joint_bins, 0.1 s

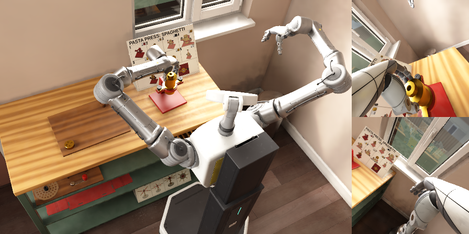R joints 42 147 -51 101 -31 55 155, 384 -545 347, 0 0 -100, 100 0 0, 104, tips 9 -10 133, 25 112 135, 7 113 135, -11 113 131. L joints 115 54 -92 117 108 -40 14, 557 -28 209, 1 1 -100, -33 94 1, 59, tips 12 -12 134, 26 -88 135, 6 -88 135, -11 -47 60. Torso joints 580. Base. Camera -576 711 1554, 51 -36 -78, -51 -86 6

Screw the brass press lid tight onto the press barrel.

128 128 128 128 128 128 128 255 128 128 128 128 128 128 128 128 128 128 128 128 113 120 150 109 151 101 74 109 128 128 128 128 128 128 128 128 128 128 128 128 128 128 128 128
